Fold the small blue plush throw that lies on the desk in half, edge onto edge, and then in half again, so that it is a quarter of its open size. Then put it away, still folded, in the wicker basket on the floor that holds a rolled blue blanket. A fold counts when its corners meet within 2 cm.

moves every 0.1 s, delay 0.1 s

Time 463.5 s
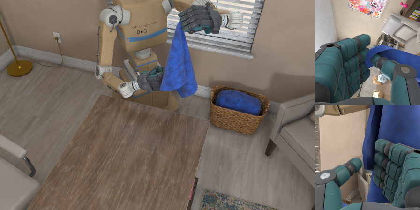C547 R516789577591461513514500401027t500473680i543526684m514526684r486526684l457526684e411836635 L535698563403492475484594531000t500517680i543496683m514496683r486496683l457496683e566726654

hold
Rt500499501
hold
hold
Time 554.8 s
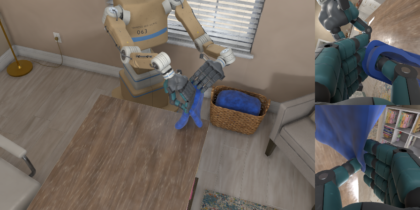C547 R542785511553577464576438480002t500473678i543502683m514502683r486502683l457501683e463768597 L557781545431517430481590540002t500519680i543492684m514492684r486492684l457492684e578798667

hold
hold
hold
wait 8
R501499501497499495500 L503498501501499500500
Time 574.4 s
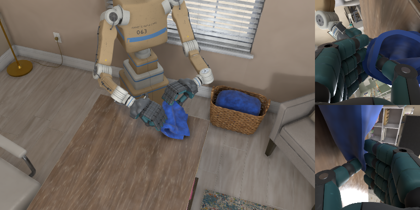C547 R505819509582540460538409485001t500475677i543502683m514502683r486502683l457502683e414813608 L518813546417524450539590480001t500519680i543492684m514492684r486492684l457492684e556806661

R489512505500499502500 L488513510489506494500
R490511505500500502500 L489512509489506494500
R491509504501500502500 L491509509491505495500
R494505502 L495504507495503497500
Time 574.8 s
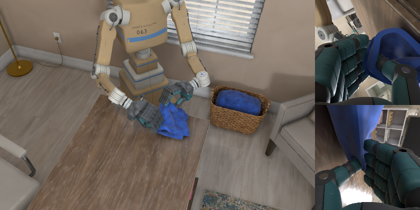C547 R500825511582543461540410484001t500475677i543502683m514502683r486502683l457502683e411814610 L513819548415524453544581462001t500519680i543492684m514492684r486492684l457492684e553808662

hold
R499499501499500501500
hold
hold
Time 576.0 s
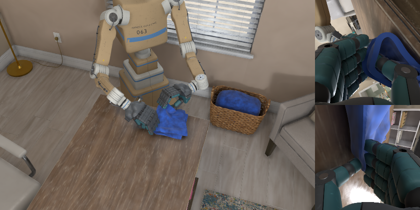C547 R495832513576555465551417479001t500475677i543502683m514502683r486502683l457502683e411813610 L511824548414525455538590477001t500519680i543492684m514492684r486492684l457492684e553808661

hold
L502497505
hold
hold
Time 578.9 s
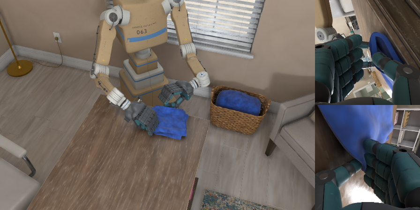C547 R495832513575556465551417479001t500475677i543502683m514502683r486502683l457502683e411813610 L515825557414525455536592482019t500524680i543479684m514479684r486479684l457479684e554817669

L504500512501500501500
L502500508
Lt500500501
L500498502
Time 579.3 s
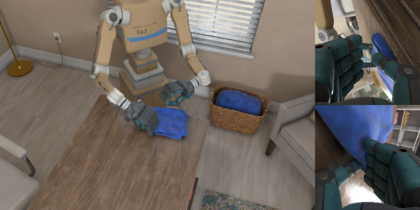C547 R495832513575556465551417479001t500475677i543502683m514502683r486502683l457502683e411813610 L516826560414524455535592483019t500524680i543479684m514479684r486479684l457479684e554819671

hold
L501498503501499500500t500503500i500497500m500497500r500497500l500497500
L507499509503497501500t500509500i500492500m500492500r500492500l500492500
L514499516505495501500t500514500i500486500m500486500r500486500l500486500
L519500520507493500500t500515500i500486500m500486500r500486500l500486500
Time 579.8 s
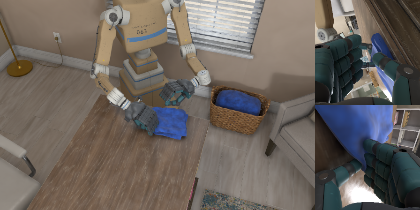C547 R495832512575555465551417479001t500475677i543502683m514502683r486502683l457502683e411813610 L518826562415525453535593487027t500527681i543475684m514475684r486475684l457475684e555823675

L520500520509492500500i500490500m500490500r500490500l500490500
L522502517510490500500
L525503513510489499500
L526504508510489499500
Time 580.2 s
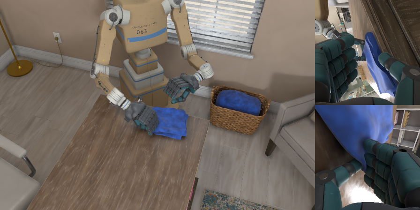C547 R495832513575556465551417479001t500475677i543502683m514502683r486502683l457502683e411813610 L528828569423533445536593506051t500539681i543463684m514463684r486463684l457463684e558829683

L526503503511489498500
L526504501511488497500
L525503501510488497500
L522504502509489497500
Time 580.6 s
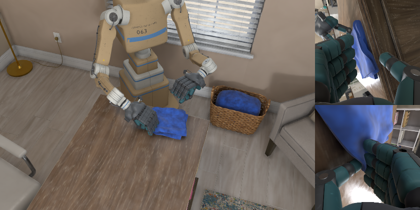C547 R495832512575556465551417479001t500475677i543502683m514502683r486502683l457502683e411813609 L540830570435545439536589527052t500540681i543462684m514462684r486462684l457462684e562829686

L518502501507491497500
L510500501504495498500
hold
hold
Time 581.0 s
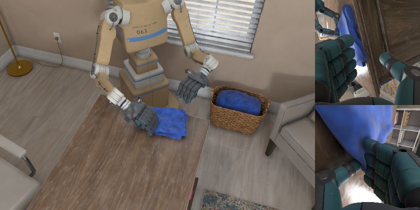C547 R495832513575556465551417479001t500475677i543502683m514502683r486502683l457502683e411813610 L546832570443553437536585539052t500541681i543462684m514462684r486462684l457462684e563828686

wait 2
L500499501
hold
L500499501
hold
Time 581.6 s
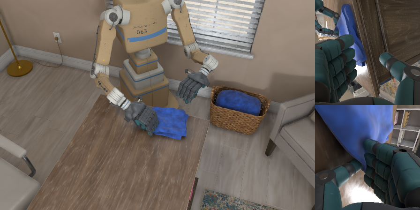C547 R495832513575556465551417479001t500475677i543502683m514502683r486502683l457502683e411813610 L546832570443553437536585539052t500541681i543462684m514462684r486462684l457462684e563828686

hold
L497503495499501501500t500497500i500503500m500503500r500503500l500503500
L494507488t500494500i500506500m500506500r500506500l500506500
L492509484499501501500
L492507484499500501500t500499500i500501500m500501500r500501500l500501500
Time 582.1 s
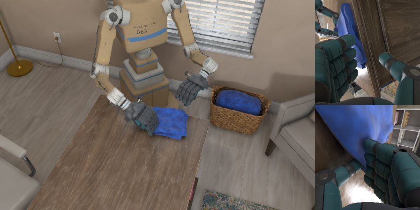C547 R495832512575556464552417479001t500475677i543502683m514502683r486502683l457502683e411813610 L544835565441552438535586538044t500537681i543467684m514467684r486467684l457467684e561827682

L493504486499500501500t500493498i500503499m500503499r500503499l500503499
L493502487t500497500i500502500m500502500r500502500l500502500
L494500489499500500500t500494499
L496499491t500491498i500504499m500504499r500504499l500504499
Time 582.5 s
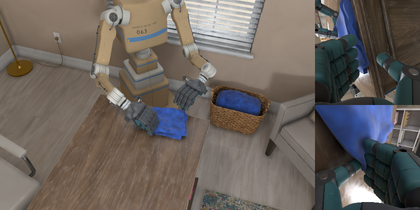C547 R495832513575556464551417479001t500475677i543502683m514502683r486502683l457502683e411813610 L540837558440550437534586537038t500533680i543469683m514469683r486469683l457469683e559824678

L496498492t500501500i500501500m500501500r500501500l500501500
L496498492
L496498492t500504501
L496498493i500499500m500499500r500499500l500499500
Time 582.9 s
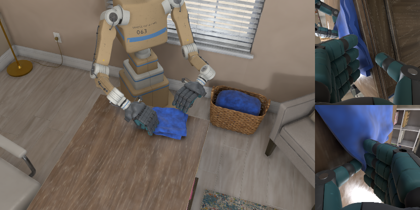C547 R495832513575556464551417479001t500475677i543502683m514502683r486502683l457502683e411813610 L539837554441550437535586537036t500532680i543470683m514470683r486470683l457470683e558821675

L497498497
hold
hold
hold
L499496499
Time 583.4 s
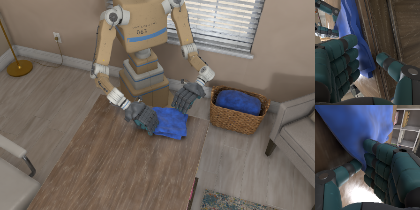C547 R495832513575556464551417479001t500475677i543502683m514502683r486502683l457502683e411813610 L538837553441550437535586536038t500533680i543469683m514469683r486469683l457469683e557821674

L497495496
L496493496
L497492497
L499491499
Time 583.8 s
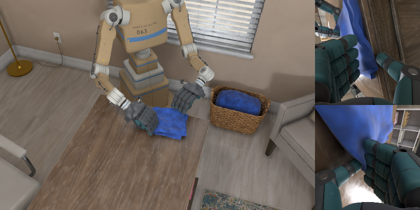C547 R495832512575556464551417479001t500475677i543502683m514502683r486502683l457502683e411813610 L537836551441550437535586536038t500533680i543469683m514469683r486469683l457469683e557819672

L499491500
L499490500
L499490499
L499491498
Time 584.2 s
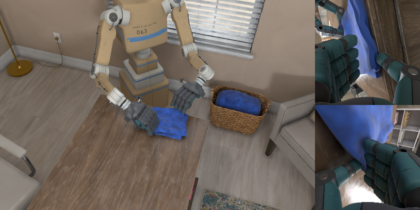C547 R495832513575556464551417479001t500475677i543502683m514502683r486502683l457502683e411813610 L536833550441550437535586537038t500534680i543469683m514469683r486469683l457469683e557818671

L498491497
L497491495
L496492494t500496499
L496493494t500494499
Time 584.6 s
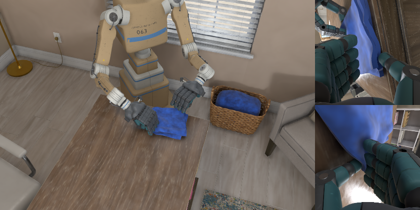C547 R495832513575556464551417479001t500475677i543502683m514502683r486502683l457502683e411813610 L536831549441552438535586538044t500539681i543469683m514469683r486469683l457469683e557816669

L497494495t500492499
Lt500490499
Lt500488498
Lt500487498
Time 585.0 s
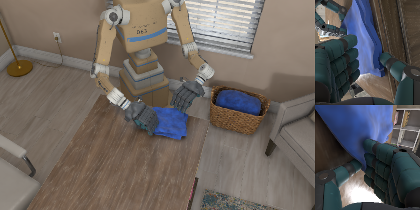C547 R495832513575556464551417479001t500475677i543502683m514502683r486502683l457502683e411813609 L536831549441553439535585540045t500540681i543469683m514469683r486469683l457469683e557815668

Lt500486498
L498496497t500491498i500494500m500494500r500494500l500494500
L499499501t500495498i500491500m500491500r500491500l500491500
L500502505
L501506508t500497499
L501510508t500499499
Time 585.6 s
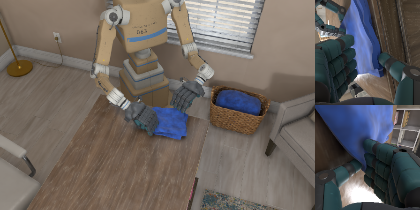C547 R495832512575556465551417479001t500475677i543502683m514502683r486502683l457502683e411813609 L536832549441551438535586538049t500536680i543462683m514462683r486462683l457462683e557818671

L500511505502500498500t500505501
R500498502 L498509500505500495500t500506501
L497506496506500494500
L498504496506500495500
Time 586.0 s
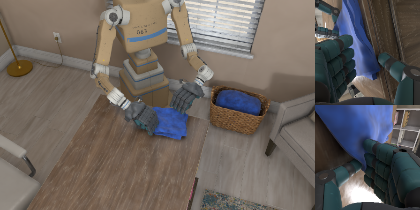C547 R495832513575556464552417479001t500475677i543502683m514502683r486502683l457502683e411813610 L536837550443556440539583541053t500539680i543461683m514461683r486461683l457461683e555817669

L499502497506500495500
L499503497505500495500
L498504498504500496500
L498505500502500497500t500501500
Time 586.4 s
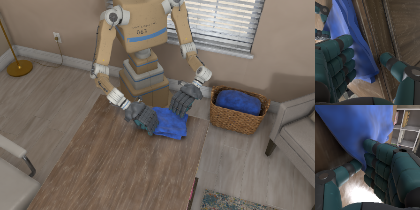C547 R495832513575556464551417479001t500475677i543502683m514502683r486502683l457502683e411813610 L535840548448565445545576548055t500541680i543461683m514461683r486461683l457461683e554812665

L499505500
L500507501
R501498501
R501498501 L500503501501500500500i500501500m500501500r500501500l500501500
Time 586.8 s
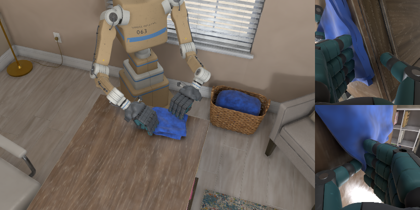C547 R495832513575556464551417479001t500475677i543502683m514502683r486502683l457502683e411813610 L535842547449566445546575548056t500542680i543460683m514460683r486460683l457460683e553812665

hold
hold
hold
R498498504 L501502504i500502500m500502500r500502500l500502500
R496498507 L501502506
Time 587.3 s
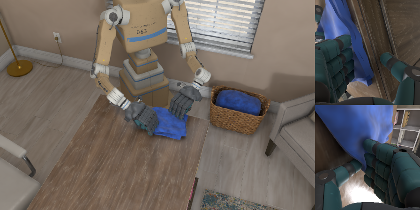C547 R495832513575556464551417479001t500475677i543502683m514502683r486502683l457502683e410814610 L535842547448566445546575548056t500542680i543460683m514460683r486460683l457460683e554812665

R495498508 L502502508
R495498508 L502501509i500503500m500503500r500503500l500503500
R495498508 L503502509
R495497508 L503502509i500504500m500504500r500504500l500504500
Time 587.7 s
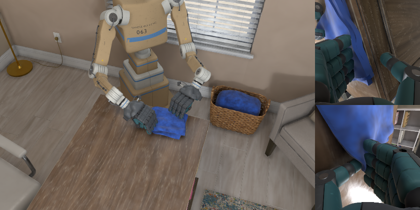C547 R492833515575556464551417479001t500475677i543502683m514502683r486502683l457502683e407815612 L535842549449566445546575548057t500542680i543459684m514459684r486459684l457459684e554814666

R495498508 L503502509
R495498508 L503502509
Li500504500m500504500r500504500l500504500
hold
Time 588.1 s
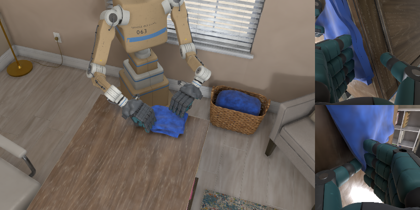C547 R490832518575555464551417479001t500475677i543502683m514502683r486502683l457502683e404816613 L536842551449566445546575548056t500542680i543460684m514460684r486460684l457460684e554816668

hold
Li500504499m500504499r500504499l500504499
R500498502 L501501504t500497500i500506499m500506499r500506499l500503499
L501498503t500495500i500507499m500507499r500507499l500502499
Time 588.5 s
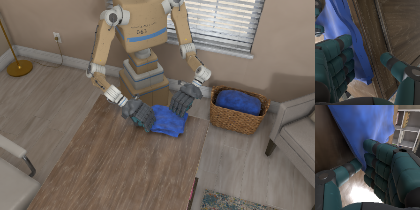C547 R490832518575555464551417479001t500475677i543502683m514502683r486502683l457502683e404816613 L536842552448566445546575548055t500542680i543461684m514461684r486461684l457461684e554816668

L501494503i500506500m500506500r500506500l500501500
L502492503499500501500t500495500
L502492503498500502500t500495500i500505500m500505500r500505500
L502494502496500504500t500498500i500502500m500502500r500502500l500502500
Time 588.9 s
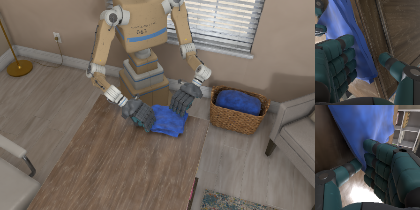C547 R491832518575555465551417479001t500475677i543502683m514502683r486502683l457502683e404816613 L536840552448565445545576547047t500537680i543465684m514465684r486465684l457465684e555816668

L501494501494500505500t500491498i500505499m500505499r500505499l500505499
L501496502494500505500t500499500i500501500m500501500r500501500l500501500
L501496502494500505500t500492498i500504499m500504499r500504499l500504499
L501498502494500505500t500501501i500502500m500502500r500502500l500502500
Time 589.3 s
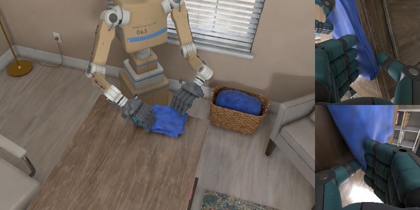C547 R490832518575555465551417479001t500475677i543502683m514502683r486502683l457502683e404816613 L536838552444557440540582541039t500533680i543468683m514468683r486468683l457468683e556819671

L500497501495500505500t500497500
L500498502497500504500t500502501
L500498502
hold
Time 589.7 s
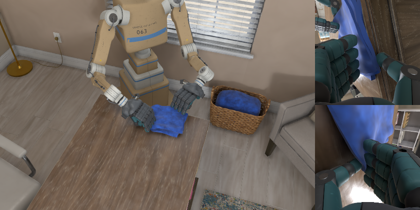C547 R490832518575556465551417479001t500475677i543502683m514502683r486502683l457502683e404816613 L537838552440550437534587537036t500532680i543470683m514470683r486470683l457470683e557820673

Lt500502500
L500497501
L500494501t500501500
L500491500
L501490500499500500500
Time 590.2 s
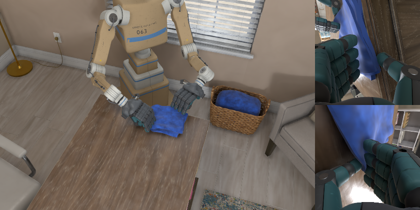C547 R490832518575555464551417479001t500475677i543502683m514502683r486502683l457502683e404816613 L537836552440550437534587536038t500533680i543470683m514470683r486470683l457470683e557820672

L501490501
L501490501499500501500
L500490501
L500490502499500501500
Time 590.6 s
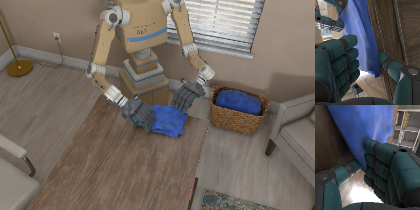C547 R490832518575555464551417479001t500475677i543502683m514502683r486502683l457502683e404816613 L537833551440549437533587535038t500533680i543470683m514470683r486470683l457470683e558819672

L500490502498500501500
hold
hold
hold
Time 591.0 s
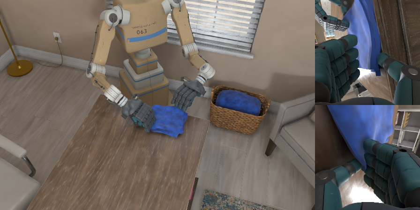C547 R490832518575555465551417479001t500475677i543502683m514502683r486502683l457502683e404816613 L537830551440547436533588534038t500533680i543470683m514470683r486470683l457470683e558819672

L501498503497500503500t500496500i500504500m500504500r500504500l500504500
L502498504495500505500t500495500i500505500m500505500r500505500l500505500
L503500505494500506500
L502499505494500506500t500495500i500505500m500505500r500505500l500505500
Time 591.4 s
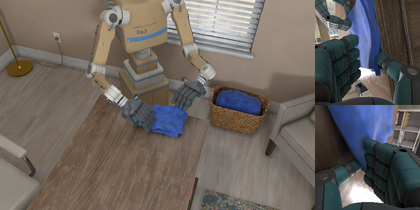C547 R490832518575556465551417479001t500475677i543502683m514502683r486502683l457502683e404816613 L537830552437540433527592529031t500530680i543474683m514474683r486474683l457474683e559821675

L503500505494500506500t500495500i500505500m500505500r500505500l500505500
L503498504494500505500
L503499505494500505500i500501500m500501500r500501500l500501500
L502499505494500505500t500492497i500503499m500503499r500503499l500503499
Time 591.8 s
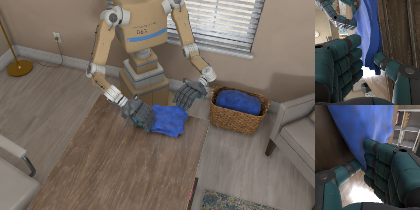C547 R490832518575555465551417479001t500475677i543502683m514502683r486502683l457502683e404816613 L539830553434529431520596521022t500526680i543478683m514478683r486478683l457478683e560824679

L502499503496500504500t500499500i500501500m500501500r500501500l500501500
Lt500495498i500502499m500502499r500502499l500502499
Lt500501502i500500501m500500501r500500501l500500501
Lt500499500i500501500m500501500r500501500l500501500
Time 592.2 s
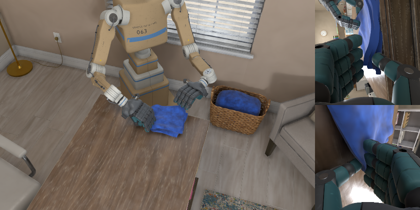C547 R490832518575555465551417479001t500475677i543502683m514502683r486502683l457502683e404816613 L539831553433524430516597518018t500523680i543479683m514479683r486479683l457479683e560825680

Lt500495499i500502500m500502500r500502500l500502500
L499498501t500497500i500504500m500504500r500504500l500504500
L499499501t500497501i500504500m500504500r500504500l500504500
L499500501t500498501i500504500m500504500r500504500l500504500
L499501500t500497501i500504500m500504500r500504500l500504500
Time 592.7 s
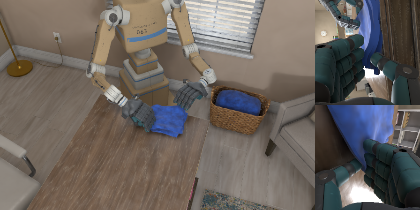C547 R490832518575555464551417479001t500475677i543502683m514502683r486502683l457502683e404816613 L539831553433524430516597518011t500520680i543483683m514483683r486483683l457483683e560825679

Lt500496500i500504500m500504500r500504500l500504500
Lt500496500i500504500m500504500r500504500l500504500
Lt500495500i500504500m500504500r500504500l500504500
L500498502t500495500i500504500m500504500r500504500l500504500
Lt500498500i500505500m500505500r500505500l500505500
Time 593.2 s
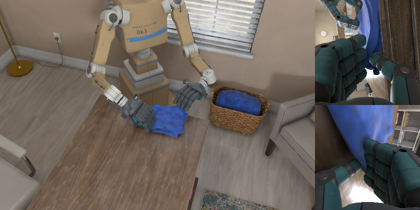C547 R490832518575555464551417479001t500475677i543502683m514502683r486502683l457502683e404816613 L539831553433524430516597518004t500518681i543488683m514488683r486488683l457488683e559825679

Lt500499499i500505500m500501500r500505500l500505500
Li500506500r500506500l500506500
L500496501i500507499m500499499r500507499l500506499
L500490500l500507499
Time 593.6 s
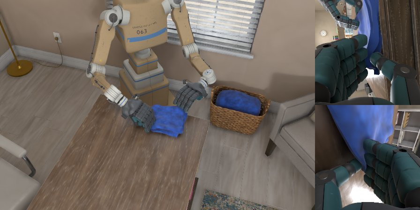C547 R490832518575556464551417479001t500475677i543502683m514502683r486502683l457502683e404816613 L539831553433524430516597518004t500520681i543490684m514490684r486490684l457490684e559825679

L500484498t500490496i500504498m500504498r500504498l500504498
L500482497t500481492i500508497m500508497r500508497l500507497
L500483498t500472487i500511495m500511495r500511495l500511495
L500483498
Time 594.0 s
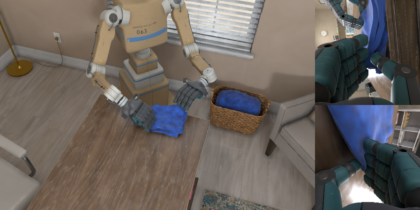C547 R490832518575555464551417479001t500475677i543502683m514502683r486502683l457502683e404816613 L539826551433524430516597518002t500520681i543492684m514492684r486492684l457492684e560823677

L499485498
L499490500
hold
hold
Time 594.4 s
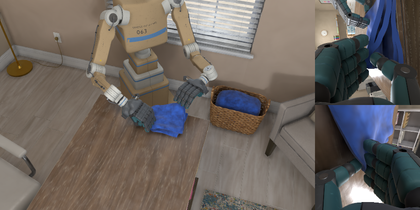C547 R490832518575555464551417479001t500475677i543502683m514502683r486502683l457502683e404816613 L538821550433524430516597518001t500519681i543492684m514492684r486492684l457492684e561821676

hold
hold
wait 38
L499491498501500498500
L497483495502501497500
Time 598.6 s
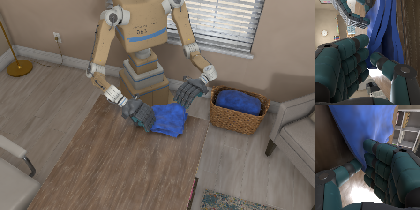C547 R490832518575556465551417479001t500475677i543502683m514502683r486502683l457502683e404816613 L538821550433524430517597518001t500519681i543492684m514492684r486492684l457492684e561821675

L496479494503502497500
L497481495504502497500
L497481494503502497500
L498482492503503497500
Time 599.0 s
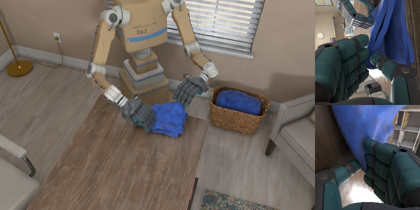C547 R490832518575555464551417479001t500475677i543502683m514502683r486502683l457502683e404816613 L537814547433531433522595522001t500519681i543492684m514492684r486492684l457492684e562814669

L500488489504504496500
L504493486504504495500
L507501488504503495500
L508507492504502496500
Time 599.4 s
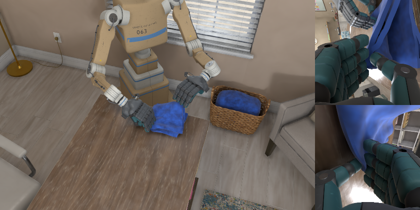C547 R490832518575556464551417479001t500475677i543502683m514502683r486502683l457502683e404816613 L537810541431538439529592525001t500519681i543492684m514492684r486492684l457492683e564800660

L508513498503502497500
L507513501502501497500
L507514502
L506511502501500498500
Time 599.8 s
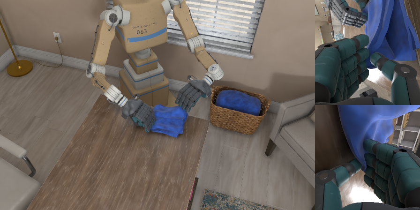C547 R491832518575556464551417479001t500475677i543502683m514502683r486502683l457502683e404816613 L540817539431544443534590528001t500519681i543492683m514492683r486492683l457492683e565795658

L504506503
L501500503
hold
hold
